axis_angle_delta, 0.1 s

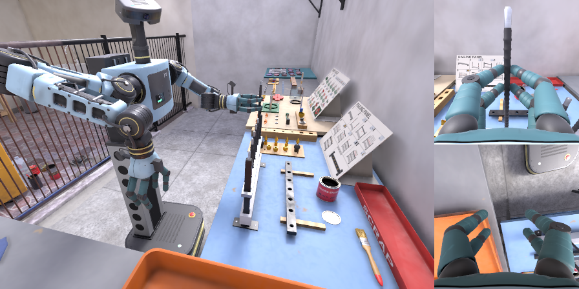R 272 -459 222, 0 1 -100, 18 98 0, 59, tips 19 -38 131, 19 37 131, -19 37 131, -19 -37 131. L 544 0 352, 100 -6 0, -6 -100 0, 6, tips 19 12 131, 19 -10 132, -19 -11 132, -19 12 131. Base. Camera 557 -865 618, -20 86 -47, 98 21 -3

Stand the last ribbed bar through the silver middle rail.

right position: 0.0 0.0 0.0; rotation: -0.55 0.84 0.02 0.1; gripper: 5.9; thumb: 0.0 0.0 0.0; index: 0.0 0.0 0.0; middle: 0.0 0.0 0.0; ring: 0.0 0.0 0.0
left position: 0.1 0.1 -2.4; gripper: 0.0; thumb: 0.0 -0.4 -0.1; index: 0.0 0.6 -0.2; middle: 0.0 0.6 -0.2; ring: 0.0 -0.6 -0.2
base: 0.0 0.0 0.0
